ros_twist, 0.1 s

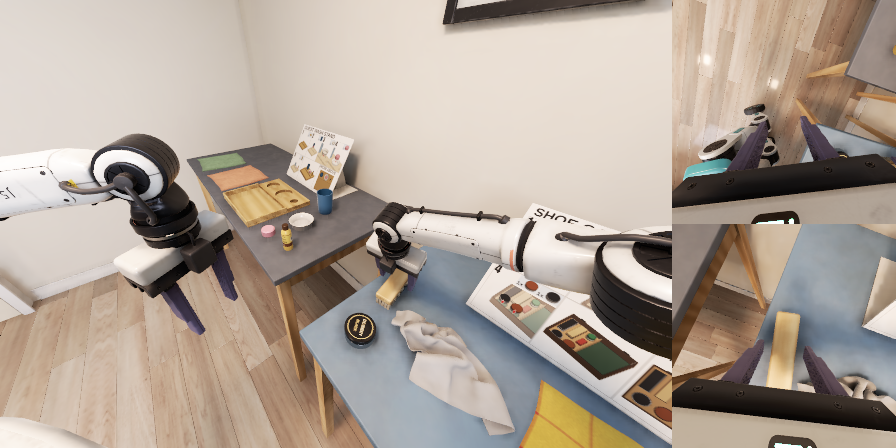R 610 16 49, 35 -12 -93, -33 -94 0, 73. L 302 314 182, 0 0 -100, 100 -9 0, 61. Base. Head 20 35. Camera 153 30 532, 77 28 -58, 34 -94 0

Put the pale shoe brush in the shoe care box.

right_twist: {linear: {x: 0.001, y: -0.002, z: -0.022}, angular: {x: 0.00, y: 0.00, z: 0.00}}
right_gripper: {position: 0.058}
left_twist: {linear: {x: 0.000, y: 0.000, z: 0.000}, angular: {x: 0.00, y: 0.00, z: 0.00}}
left_gripper: {position: 0.061}
cmd_vel: {linear: {x: 0.000, y: 0.000}, angular: {z: 0.00}}
head: {pan: 0.00, tilt: 0.00}
